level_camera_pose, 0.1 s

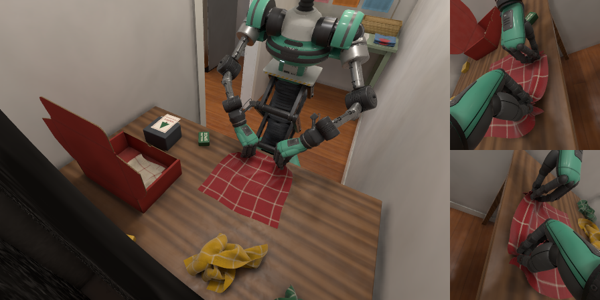R 126 679 675, 0 100 -2, 66 -1 -75, 0, tips 13 35 125, 21 49 125, 4 51 126, -12 47 121, -28 49 109. L 247 644 595, -1 100 -1, 99 1 -14, 0, tips 14 -36 125, 21 -49 125, 4 -48 125, -13 -47 121, -28 -49 109. Base. Camera 694, 3 70 71, 100 -4 0
R531670419500600498566499425000t500500500i500500500m500500500r500500500l500500500 L562661399499600499599501486000t500500500i500500500m500500500r500500500l500500500 B500500500

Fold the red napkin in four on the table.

R531670419500600499566499425000t503514496i499493497m500497498 L562661399499600499599501486001t502485495i499505498m500502499
